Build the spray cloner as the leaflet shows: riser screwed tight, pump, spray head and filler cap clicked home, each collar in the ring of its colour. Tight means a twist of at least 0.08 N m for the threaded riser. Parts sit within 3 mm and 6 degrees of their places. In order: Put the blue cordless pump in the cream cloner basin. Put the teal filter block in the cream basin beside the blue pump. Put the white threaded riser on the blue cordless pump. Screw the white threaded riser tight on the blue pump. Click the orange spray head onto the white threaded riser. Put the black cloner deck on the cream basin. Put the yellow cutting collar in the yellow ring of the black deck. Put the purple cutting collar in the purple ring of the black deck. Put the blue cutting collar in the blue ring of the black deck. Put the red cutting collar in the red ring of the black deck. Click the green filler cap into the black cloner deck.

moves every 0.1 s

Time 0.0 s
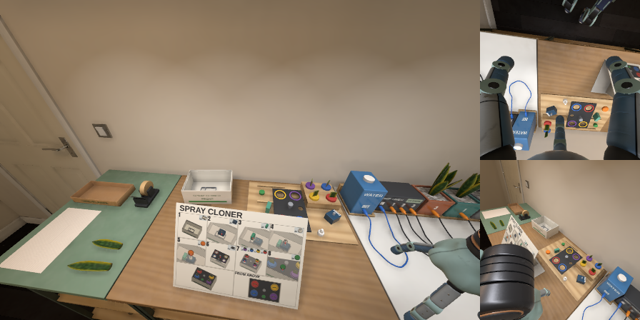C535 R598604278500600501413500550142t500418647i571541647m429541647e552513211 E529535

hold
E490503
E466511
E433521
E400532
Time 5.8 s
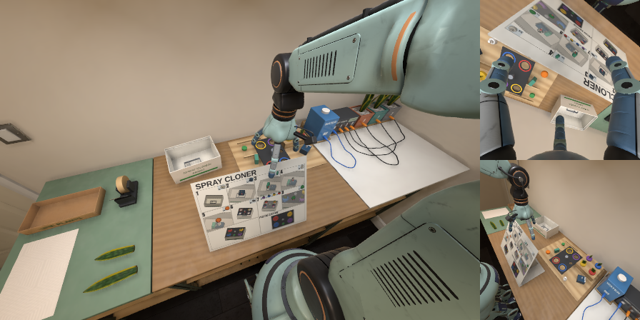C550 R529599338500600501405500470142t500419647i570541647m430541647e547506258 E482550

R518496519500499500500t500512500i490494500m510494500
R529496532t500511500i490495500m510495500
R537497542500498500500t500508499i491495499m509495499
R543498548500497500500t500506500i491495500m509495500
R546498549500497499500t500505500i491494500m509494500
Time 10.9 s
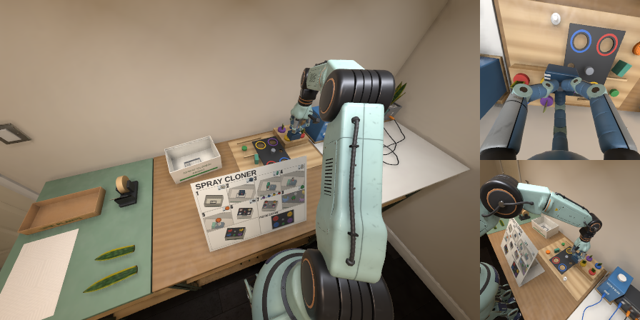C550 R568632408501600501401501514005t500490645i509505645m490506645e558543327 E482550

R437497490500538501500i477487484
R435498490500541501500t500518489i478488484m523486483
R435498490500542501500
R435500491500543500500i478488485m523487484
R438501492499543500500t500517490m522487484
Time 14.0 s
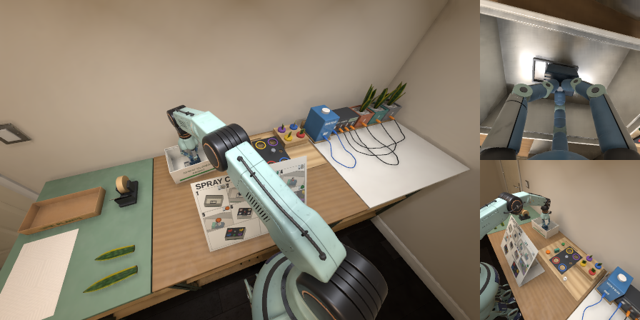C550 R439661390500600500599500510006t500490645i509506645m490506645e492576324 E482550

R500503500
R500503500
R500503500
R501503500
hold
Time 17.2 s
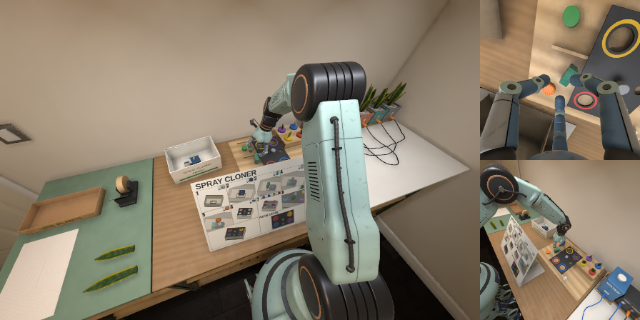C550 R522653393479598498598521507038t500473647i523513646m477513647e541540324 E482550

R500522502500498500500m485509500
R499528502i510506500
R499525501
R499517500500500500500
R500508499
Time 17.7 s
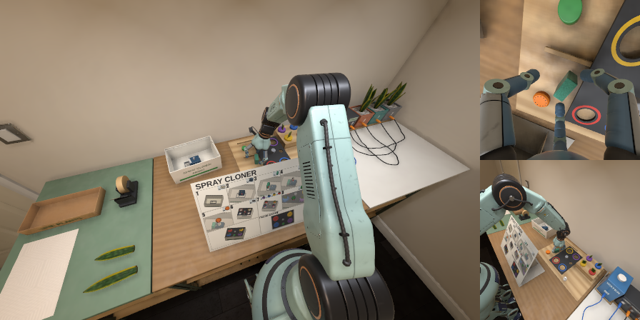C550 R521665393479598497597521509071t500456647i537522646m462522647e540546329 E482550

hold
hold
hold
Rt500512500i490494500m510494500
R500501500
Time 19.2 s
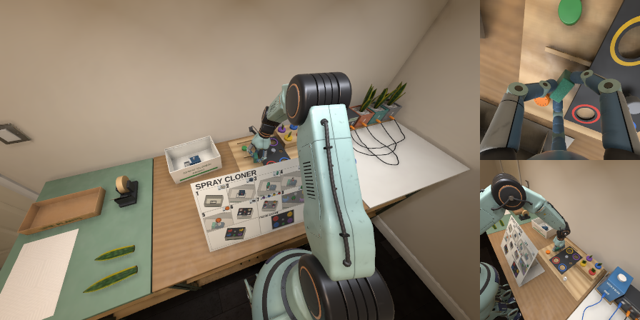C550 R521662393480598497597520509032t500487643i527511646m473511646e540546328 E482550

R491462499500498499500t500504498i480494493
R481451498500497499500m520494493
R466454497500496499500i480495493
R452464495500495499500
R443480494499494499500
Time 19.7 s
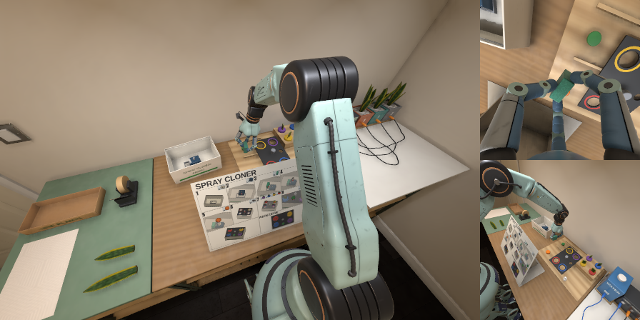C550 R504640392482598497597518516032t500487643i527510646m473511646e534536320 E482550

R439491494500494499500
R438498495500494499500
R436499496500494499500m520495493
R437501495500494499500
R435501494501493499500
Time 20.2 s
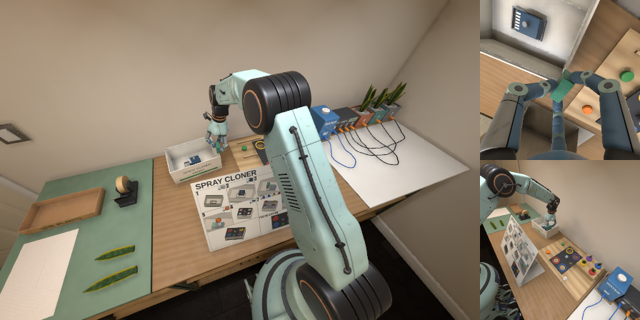C550 R469639388486599495595515528032t500487643i527510646m473511646e517543320 E482550

R435502493501493499500
R435503493500494499500
R436509493500494499500
R441517493501495500500i480496493
R452530495501496500500
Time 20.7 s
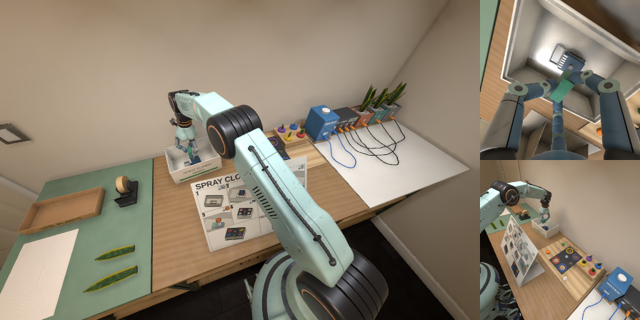C550 R436645385489599494592512538032t500487643i527511646m473511646e498561321 E482550

R464539497501496500500
R480538499
R493529500
R499517500
hold
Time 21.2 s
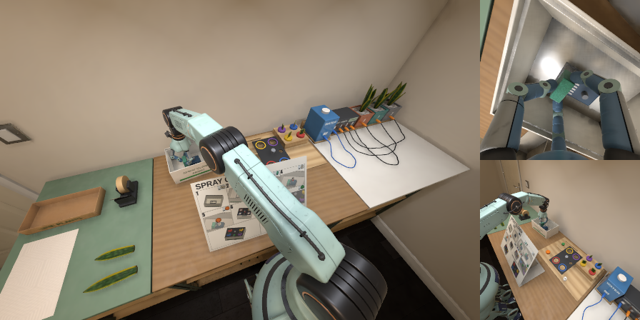C550 R428660384489599494591512541032t500487643i527511646m473511646e490578322 E482550

Ri479496492
hold
hold
hold
R500506502500499500500m521496492
R500511503501499500500
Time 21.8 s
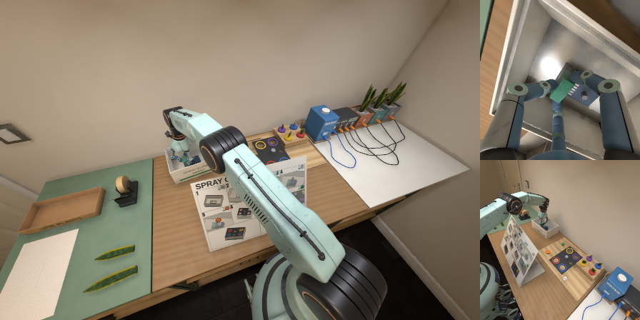C550 R428661384489599494590512541032t500487643i527511646m473511646e490579323 E482550

R501511502m521496493
R501508501
R500506501
R499505501
R499506501t500503499
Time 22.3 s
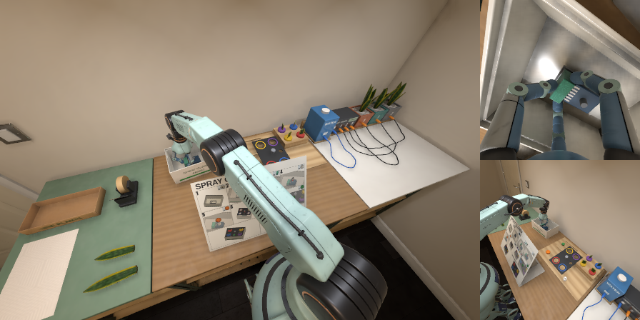C550 R428665385489599495590512542031t500487643i526511646m472511646e490581323 E482550

R499507501
Ri480497493
Rm522496492
hold
hold
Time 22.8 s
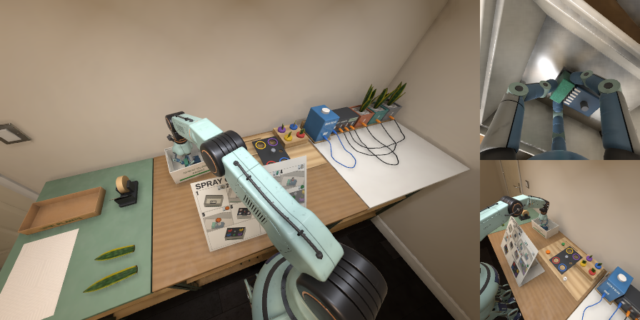C550 R428666385489599495590512542031t500487643i526511646m472511646e490582324 E482550

Rt500501499i490498497m511497497
R500499501t500499500i499500500m500499500
Rt500498500i502501500m498501500
R500496501t500496500i503502500m497502500
R500487501500499500500t500484502i508507500m493507500
R503476501500498500500t500480503i510509500m491509500
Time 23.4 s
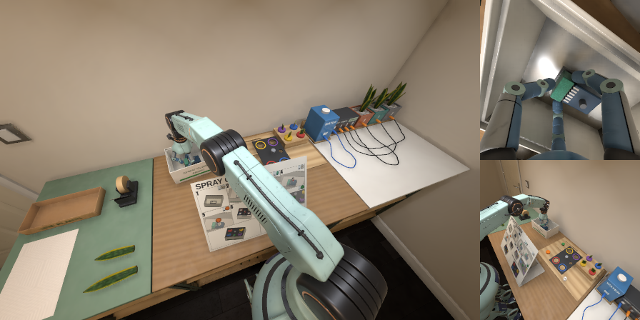C550 R428664385489599495590512542043t500480644i531513646m468514647e490581323 E482550

R515464500500496499500t500483502i505506500m496506500
R528457500500493499500t500490501i499502500m502502500
R543463500500491499500
R554475500500490499500
R560485501500489499500i499500500
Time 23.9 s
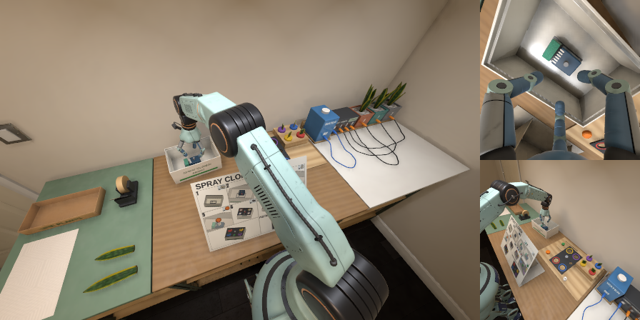C550 R446646386491599495584511554061t500462646i534519647m466520647e501557321 E482550

R562493502500488498500
R561499501500487498500
R561501500501487498500
R562501501501486498500t500499500
R564500501501486498500
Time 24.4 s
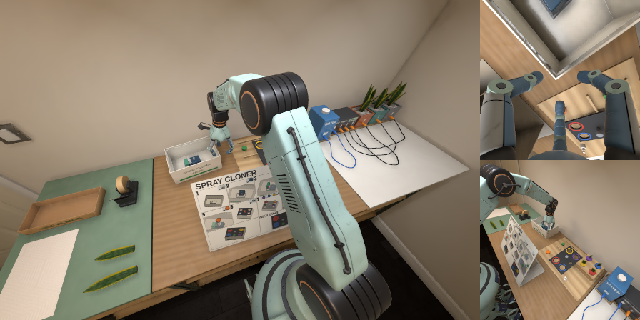C550 R480644386494600495568508573061t500462646i533519647m466519647e518542319 E482550

R563500500501486498500
R563500499501485498500
R562500499501485498500
R562500500501485499500
R563499500501485499500
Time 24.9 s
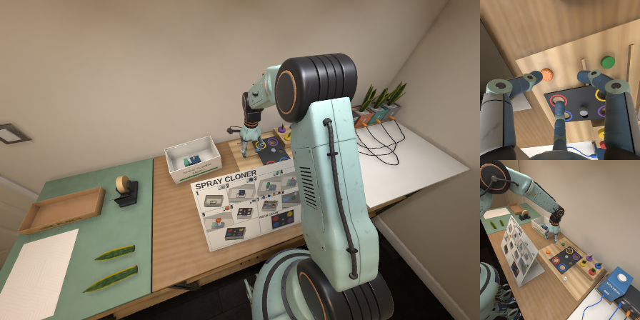C550 R514645386497600496545505589061t500461646i533519647m466519647e533534317 E482550

R563498500501485498500
R562500499501486498500
R564501500501486499500
R564501500501487499500
R564500500501488499500
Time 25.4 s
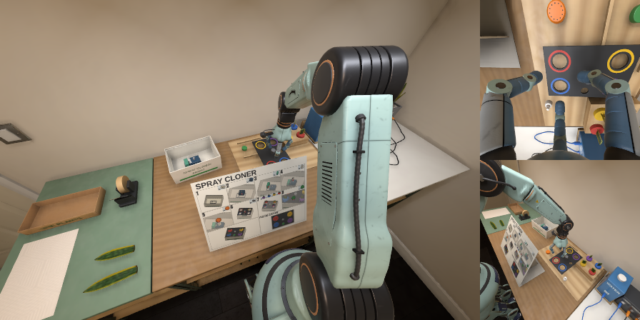C550 R549644385499600498520502598061t500461646i533519647m466519647e548531316 E482550

R563502501501488499500
R562506502501489499500
R559515502501491499500
R549523502501492499500
R531526501501494499500
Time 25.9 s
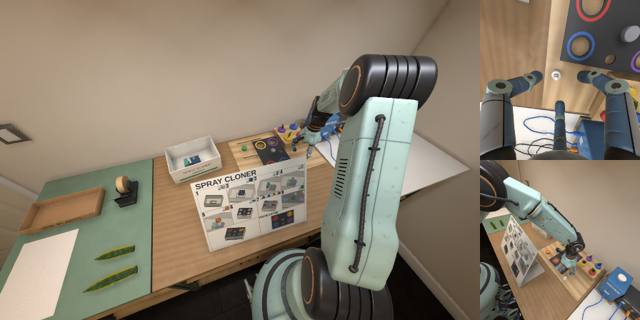C550 R581650386500600500501500600061t500461646i533519647m466519647e563536319 E482550

R514525500501496499500
R503515500
hold
hold
hold
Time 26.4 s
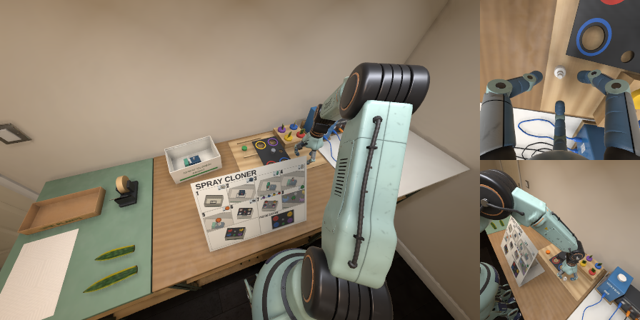C550 R585657386500600500498500600061t500461646i533519647m466519647e566539322 E482550

R500507500t500504500i496498500m505497500
R499515500
R499524501t500504500i496498500m505497500
R500529502t500504500i496498500m505497500
R500527501t500504500i496498500
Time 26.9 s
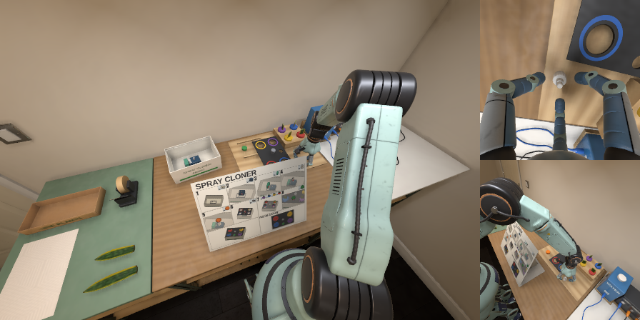C550 R585667386500600500498500600050t500466646i529517647m472516647e567544326 E482550

R500519500t500500501i499500500m501499499
R500509500t500504499i494497498m506497498
Rt500502500i499499500m501500500
Rt500504499i495497499m505497499
Rt500499501i501501501m498501501
Rt500505501i497498501m503498501
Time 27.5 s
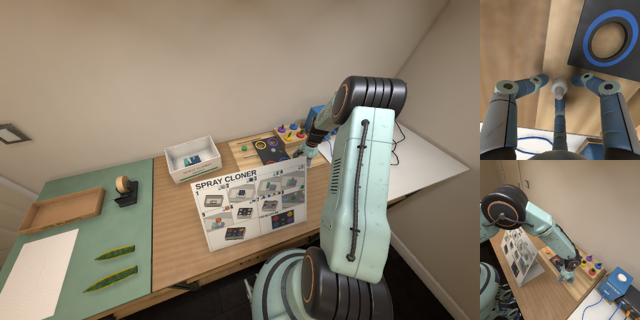C550 R585672386500600500498500600039t500471646i524514646m477513646e567547328 E482550

R500501500t500511501i491495501m508495501
Rt500507500i495497500m504498500
R500500500t500507498i492495497m509495497
R500499500t500513494i484490491m517490491
R500499500t500519490i477486486m524486485
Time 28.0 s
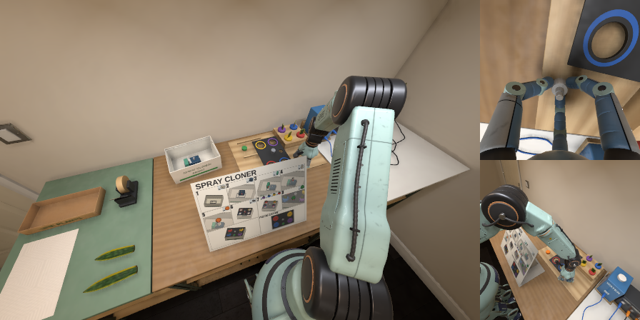C550 R585672386500600500498500600020t500481646i516509645m485509645e567547328 E482550

Rt500518491i478488487
hold
R500498500
R500488500500499500500
R499475500500496500500m522487486
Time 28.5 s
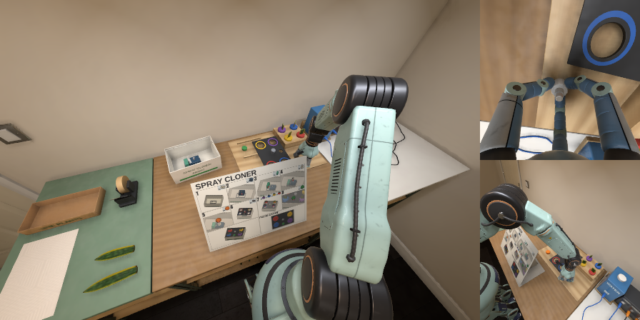C550 R585670386501600501497499600018t500482645i515508645m485509645e567546327 E482550

R493460501500488500500
R485450501500480500500
R471451501499473500500
R457460502499469500500
R446472502499465500500
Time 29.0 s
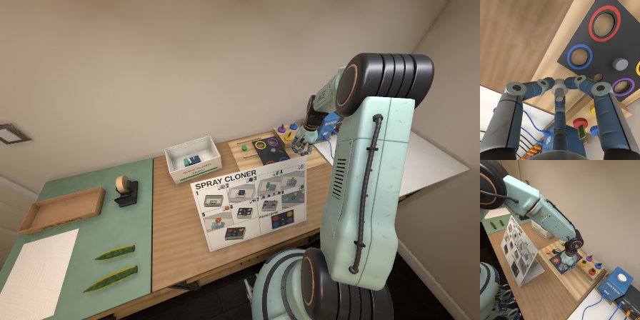C550 R573646387501600501459500591018t500482645i515508645m485509645e559533318 E482550

R440484501500462500500
R437493500500459500500i478490488
R438498499499459500500
R437500500499456501500
R439501502500455501500
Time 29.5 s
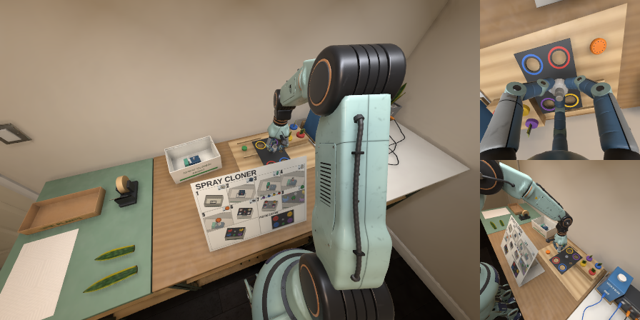C550 R540642387501600500407500536018t500482645i515508645m485509645e543531315 E482550

R439501502500454501500
R439501501500454501500
R440501501500454501500
R440499501500454501500
R438499501500454500500
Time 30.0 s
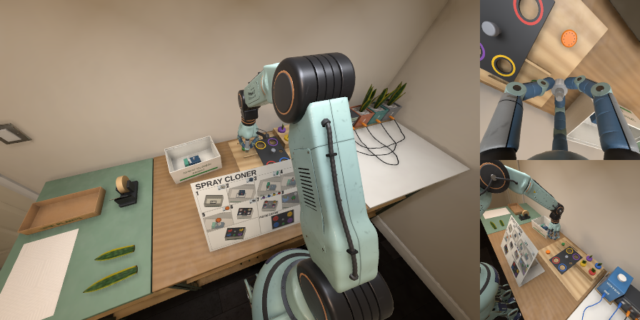C550 R507642388500600500413500451018t500482645i515508645m485509645e528535317 E482550

R438500502500455500500
R437501502500456501500
R438501501500457501500i479491488m522487487
R438501501500459501500
R439501502500462501500
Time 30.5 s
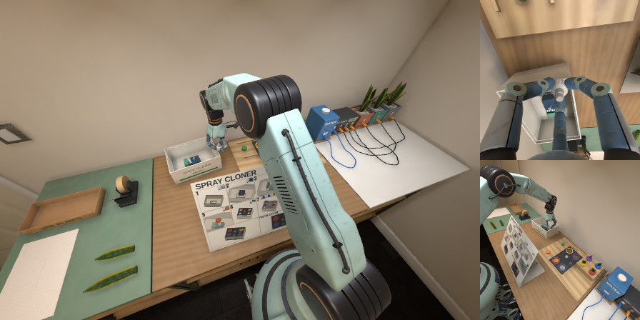C550 R473642389500600500476500403018t500483645i514509645m484509646e512546319 E482550

R438503502500464501500
R438508502500467501500t500515492m522487486
R445520500500471501500t500515493i481491489
R456532499501476501500
R475534500501485501500
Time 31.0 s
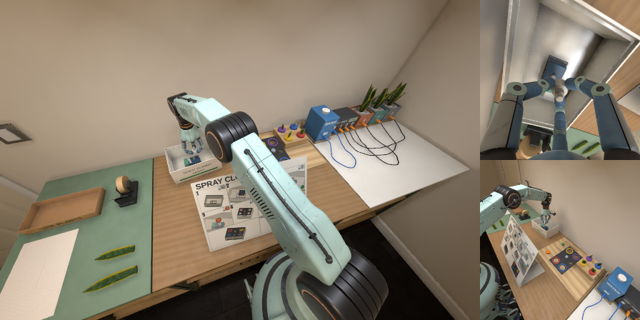C550 R443650389500600499534499406019t500483645i514509645m484509646e495569322 E482550

R491528502500492501500t500514493m521487487
R499516502
Ri482491490
Rm521488487
hold
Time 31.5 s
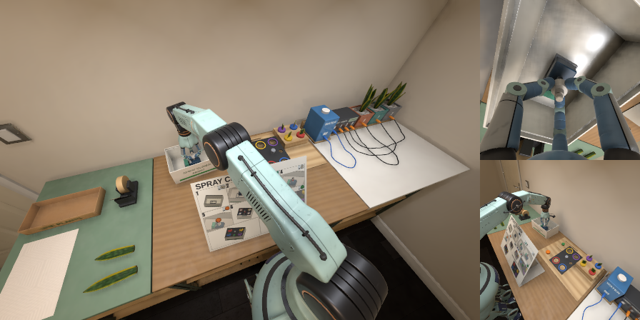C550 R440658390500600499541499409019t500482646i514509645m484509646e493575324 E482550

hold
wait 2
R501500501
hold
Rt500513494m520488488
hold
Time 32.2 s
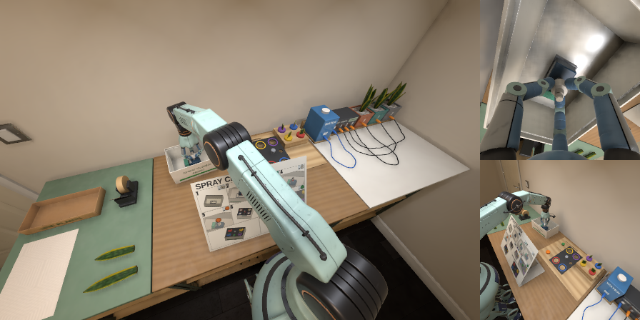C550 R440658390499600499541499409019t500482646i514509645m484509646e493575324 E482550

hold
R499503499i483492491
R499506498
R499506499
R500505500
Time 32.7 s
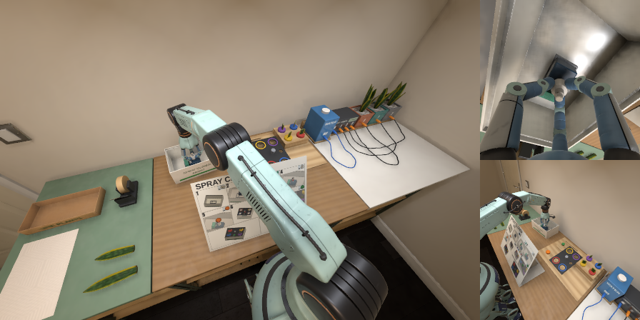C550 R440660390499600499541500409019t500482646i514509645m484509646e493576324 E482550

R500506500
R500505500
R500503500t499513494i484492491m520489488
Rt499513494
Rt499513494
Rt499513494
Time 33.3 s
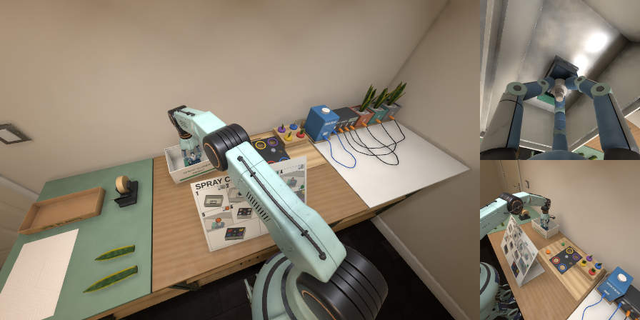C550 R440662390499600499541500409019t500482646i514509645m484509646e492577324 E482550

R499501500500504500500
R499501500500523500500
R500501499500544500500
R500501499500553500500
R499501499500555500500
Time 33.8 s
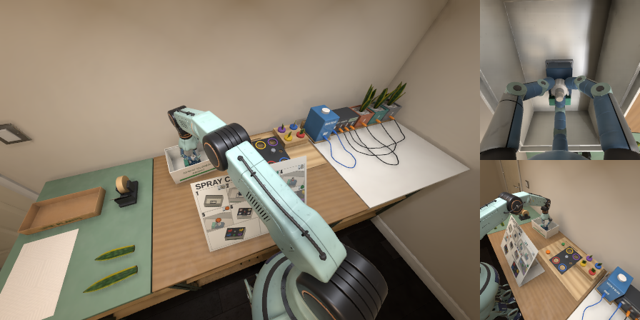C550 R440662389499600500478500403019t500482646i515508645m485509646e492576324 E482550

R499500499500556500500
R499500500500556500500
R499500500499556500500
R499500500499555500500
R499500500500555500500
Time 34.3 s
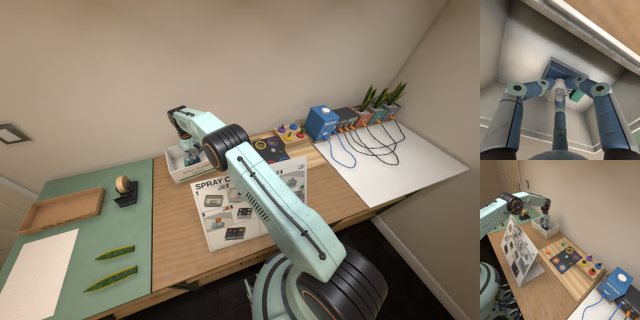C550 R440662389500600500404500471019t500482646i515508645m485509646e492577324 E482550

R498500500500555500500
R498500500500555500500
R498500500500556500500
R499500500500555500500t499513494i483494491
R499500500500554500500
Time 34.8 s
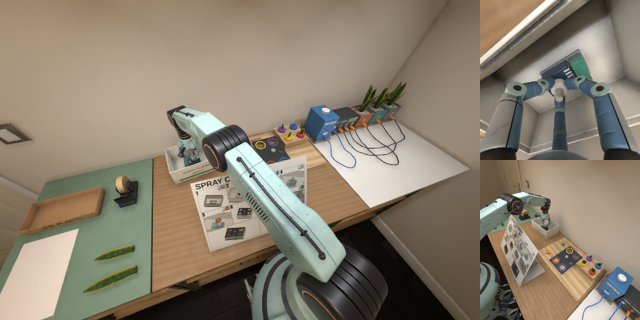C550 R439662389501600500426500568019t500482646i514508645m484509646e492577324 E482550

R499500500500555500500
R499500500500556500500
R499500500500555501500
R499500501501556501500
R500500501500556500500
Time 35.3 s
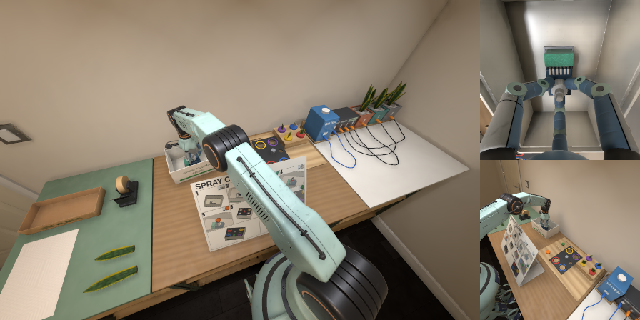C550 R438662389500600500522500598019t500482646i514509645m484509646e492578324 E482550

R500500501500556500500
R500500501500556500500
R500500501500556500500t499512495i484493492
R500500500500555500500
R500500500500555500500
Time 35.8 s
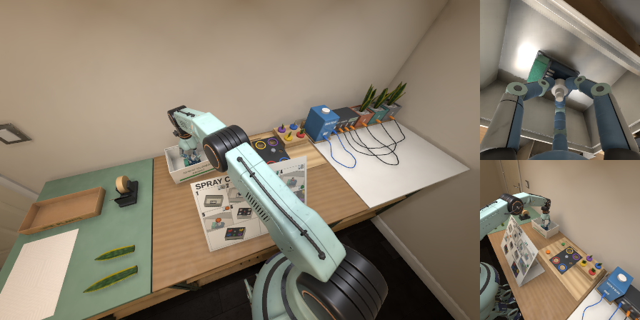C550 R439662390500600499596500529019t500483646i514509646m485509646e492578324 E482550

R500500500500555500500
R500500500500555500500t499510495i485494492m519488489
R501500500500554500500t499510495i486494493m518488489
R501500500500551499500t499509495m517489489
R500500500500533499500t499510495i486495493
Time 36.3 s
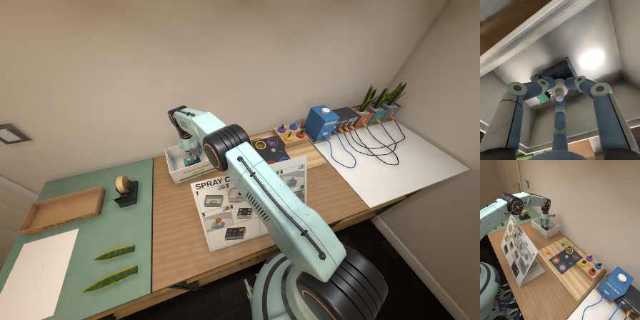C550 R440662390500600499578500438019t500482646i515509646m484509646e492577324 E482550

R500500500500512500500t499510495m518489489
Rt499511495i484494492m521487487
Rt499512494i483493491m521487486
Rt499509496i487495493m517490490
R500499500t500503499i495498498m506496497
Rt500499500i501501500m499501500
R500499500t500497500i503502500m497502500
R500499500500496500500t500495500i504502500m496502500
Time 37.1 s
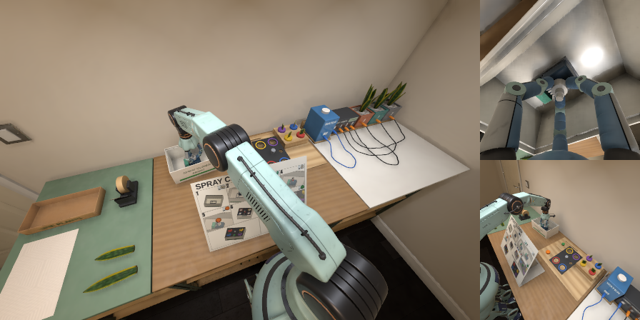C550 R440662390500600499576500434023t500480646i516510646m482510646e492577324 E482550

R500499500500477500500t500492500i507504500m494503500
R500500500500455500500t500495500
R500500500500445500500i504502501
R500500499500444500500
R499499499500444500500
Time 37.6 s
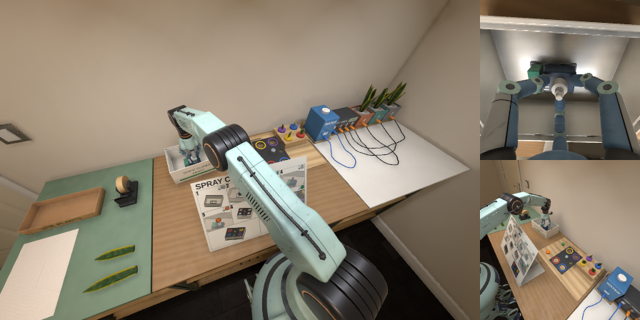C550 R439661390500600499600500506037t500474646i523513646m477513646e492577324 E482550

R499499500500444500500
R500500500500443500500
R501500500500444500500
R500499500500443500500t500499500
R499499500500444500500
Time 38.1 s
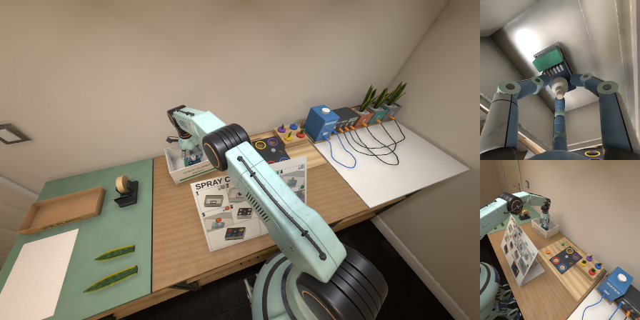C550 R439661389501600500544499590037t500474646i523513647m476513646e492576324 E482550

R499500499500443500500
R500500499500442500500
R500499500500443500500
R500500500499444500500
R500500500499443500500
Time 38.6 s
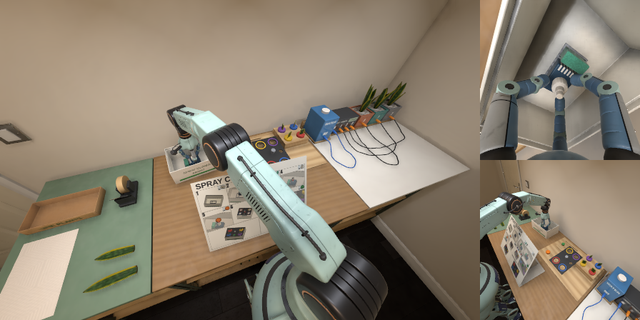C550 R439661389500600500443500582038t500473646i523513647m476513646e492576324 E482550

R500500500500443500500
R500499500501443500500
R500500500500443500500
R500500500500445500500
R500500500500443500500
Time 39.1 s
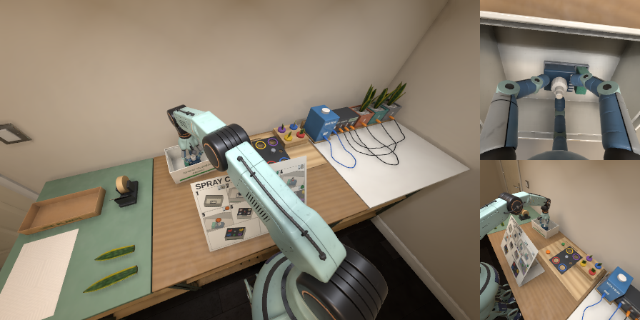C550 R439661389499600500401499490038t500473646i523513647m476513646e492576324 E482550

R499499500500443500500
R500500500500444500500
R500500500501443500500
R500500500501447500500
R500500500500467500500
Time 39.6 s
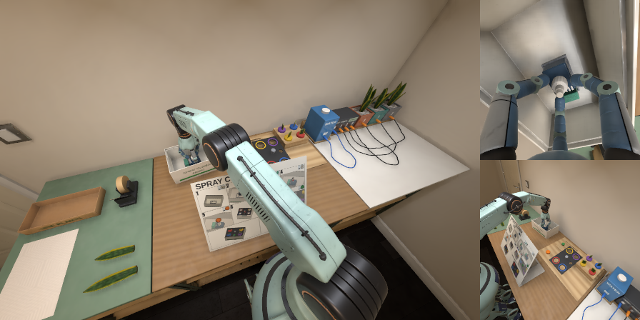C550 R439661389499600500459500409038t500473646i523513647m476513646e492576324 E482550

hold
R500500500500498500500
R500500500
hold
Rt500505500i495497500m505498500
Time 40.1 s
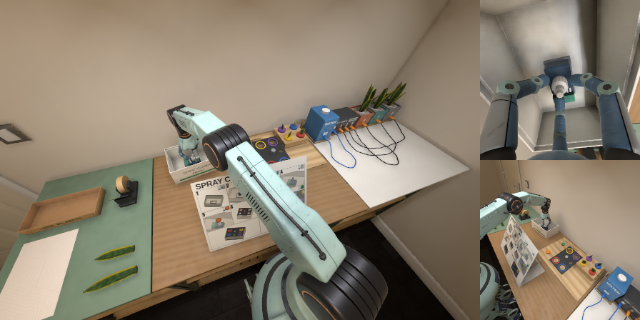C550 R440661389499600500469500405038t500473646i523513647m477513646e492577324 E482550

R500501500t500510500m509495500
Ri495497500m505497501
R500501500t500504500i495497500m504498500
R500501500500504500500t500501499i497498499m502499499
R500500500500524500500t500508496i489494494m511494494
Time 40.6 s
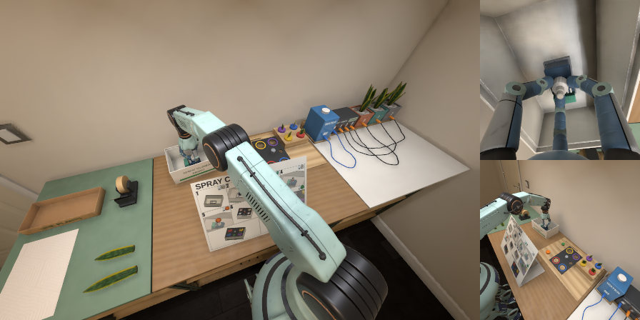C550 R440661389499600500462500407023t500480646i517510647m484510646e492577324 E482550

R500500500500545500500t500514493i482490489m518490489
R500500500500554500500t500517491i479488487m520488487
R500499500500556500500t500517491i479488487m520487487
R500498499500557500500
R500498499500557500500i479489487
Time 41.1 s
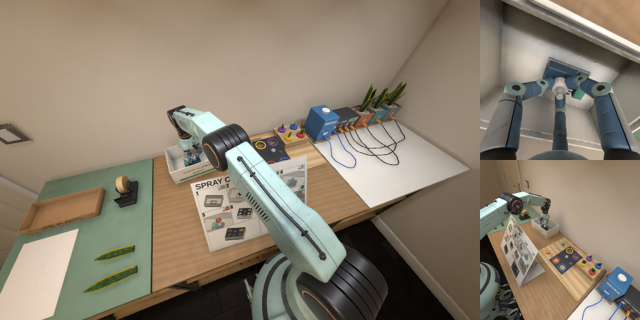C550 R439661389500600501401500484019t500482645i516508645m485509645e492577323 E482550

R500498499500557500500
R500498499500556500500
R500498499500556500500
R500498499500557500500
R500498499500557501500
